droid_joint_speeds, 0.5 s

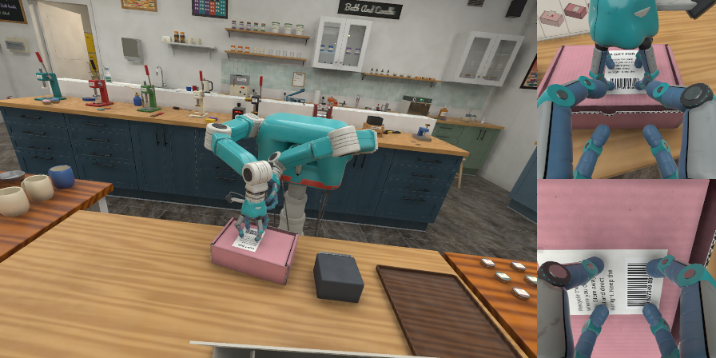R joints 92 27 -81 65 -85 83 101, 554 -79 891, 2 0 -100, -70 72 -1, 56, tips 0 -37 124, 33 0 123, 0 33 123, -35 0 123. L joints 109 6 -99 104 -140 96 83, 445 -79 947, 90 -2 -43, 28 -73 63, 53, tips 0 33 123, 33 0 123, 0 -33 123, -33 0 123. Torso joints 393. Base. Camera 1190 99 1387, -89 -20 -41, -26 96 9

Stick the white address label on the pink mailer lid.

[0.00, 0.05, 0.00, 0.12, -0.01, -0.01, 0.08, 0.60, 0.000, 0.003, -0.002, 0.000, 0.000, 0.000, 0.000, 0.000, 0.000, 0.003, 0.000, 0.000, 0.00, 0.00, 0.00, 0.00, 0.00, 0.00, 0.00, 0.58, 0.000, 0.000, 0.000, 0.000, 0.000, 0.000, 0.000, 0.000, 0.000, 0.000, 0.000, 0.000, 0.000, 0.000, 0.000, 0.000]
